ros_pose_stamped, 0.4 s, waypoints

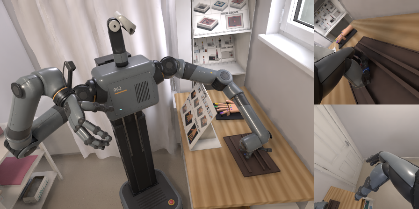R 449 -187 575, 23 77 -59, 88 -43 -22, 96, tips 17 -13 122, 29 106 123, 6 107 125, -18 107 121. L 426 493 6, 0 0 -100, 75 -66 0, 1, tips 17 -33 107, 25 -57 109, 6 -44 70, -13 -40 62. Base. Camera 965 -244 953, -76 33 -56, 46 88 -11
right_pose: {position: {x: 0.4489, y: -0.1875, z: 0.5755}, orientation: {x: -0.782, y: -0.430, z: -0.323, w: 0.316}}
right_gripper: {position: 0.0960}
right_thumb: {thumb_x: 0.0168, thumb_y: -0.0126, thumb_z: 0.1220}
right_index: {index_x: 0.0291, index_y: 0.1060, index_z: 0.1235}
right_middle: {middle_x: 0.0056, middle_y: 0.1069, middle_z: 0.1246}
right_ring: {ring_x: -0.0180, ring_y: 0.1068, ring_z: 0.1211}
left_pose: {position: {x: 0.4260, y: 0.4935, z: 0.0056}, orientation: {x: 0.911, y: 0.412, z: 0.000, w: 0.001}}
left_gripper: {position: 0.0013}
left_thumb: {thumb_x: 0.0173, thumb_y: -0.0327, thumb_z: 0.1075}
left_index: {index_x: 0.0249, index_y: -0.0571, index_z: 0.1091}
left_middle: {middle_x: 0.0056, middle_y: -0.0439, middle_z: 0.0701}
left_ring: {ring_x: -0.0132, ring_y: -0.0405, ring_z: 0.0623}
base: {forward: 0.0000, left: 0.0000, turn_left: 0.000}

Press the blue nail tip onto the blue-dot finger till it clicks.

right_pose: {position: {x: 0.4495, y: -0.1869, z: 0.5762}, orientation: {x: -0.782, y: -0.430, z: -0.322, w: 0.316}}
left_pose: {position: {x: 0.4280, y: 0.4934, z: 0.0131}, orientation: {x: 0.894, y: 0.449, z: 0.000, w: 0.001}}
left_gripper: {position: 0.0114}
left_thumb: {thumb_x: 0.0171, thumb_y: -0.0241, thumb_z: 0.1075}
left_index: {index_x: 0.0259, index_y: -0.0668, index_z: 0.1090}
left_middle: {middle_x: 0.0056, middle_y: -0.0439, middle_z: 0.0731}
left_ring: {ring_x: -0.0132, ring_y: -0.0404, ring_z: 0.0652}
base: {forward: 0.0000, left: 0.0000, turn_left: 0.001}
